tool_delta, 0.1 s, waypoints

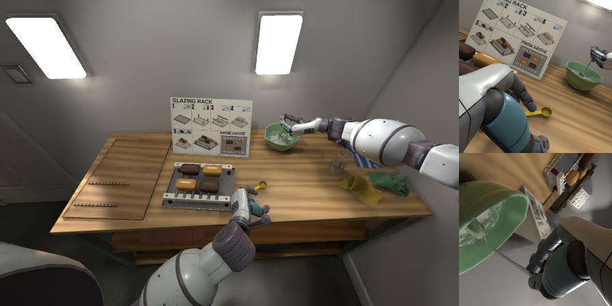R 285 526 731, -42 4 91, -87 28 -41, 0, tips 20 49 152, 31 67 154, 7 65 154. L 113 603 321, 67 64 38, 49 0 -87, 30, tips 21 -23 153, 22 -93 154, 9 -54 93. Base. Camera 726, 0 73 68, 100 0 0

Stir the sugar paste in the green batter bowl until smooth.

R495516501500500499500t499530486i498484493m500484491 L500500500500499501501t500501500i500501500m500500499 B500500499
